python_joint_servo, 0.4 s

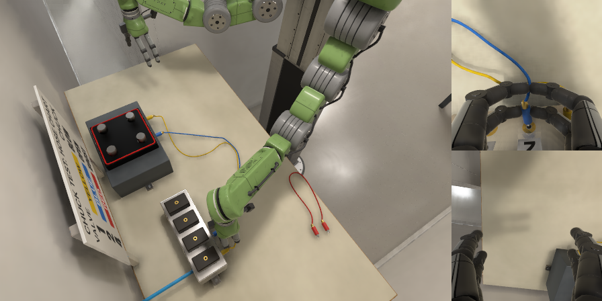R joints 36 -31 95 53 108 161 -18, 377 -416 186, 0 0 -100, 0 100 0, 126, tips 18 -74 147, 18 74 147, -18 74 147, -18 -74 147. L joints 10 14 26 65 132 131 15, 555 282 34, 0 0 -100, 29 96 0, 0, tips 19 10 131, 18 -4 130, -18 -13 130, -18 12 130. Torso joints 779. Base. Camera 700 440 895, -34 -38 -86, -76 65 1
right.servo_j([0.637, -0.547, 1.664, 0.933, 1.891, 2.814, -0.316])
right.gripper.move(0.126)
right.move_thumb(0.018, -0.074, 0.147)
right.move_index(0.018, 0.074, 0.147)
right.move_middle(-0.018, 0.074, 0.147)
right.move_ring(-0.018, -0.074, 0.147)
left.servo_j([0.178, 0.242, 0.446, 1.135, 2.308, 2.294, 0.259])
left.gripper.move(0.000)
left.move_thumb(0.019, 0.010, 0.131)
left.move_index(0.018, -0.004, 0.130)
left.move_middle(-0.018, -0.013, 0.130)
left.move_ring(-0.018, 0.012, 0.130)
torso.move(0.779)
base.move(0.000, 0.000, 0.000)

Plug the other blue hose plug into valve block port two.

right.servo_j([0.635, -0.544, 1.662, 0.931, 1.891, 2.814, -0.315])
left.servo_j([0.175, 0.262, 0.434, 1.120, 2.317, 2.281, 0.271])
left.move_thumb(0.019, 0.003, 0.127)
left.move_index(0.018, 0.006, 0.124)
left.move_middle(-0.018, -0.004, 0.125)
left.move_ring(-0.018, 0.003, 0.125)
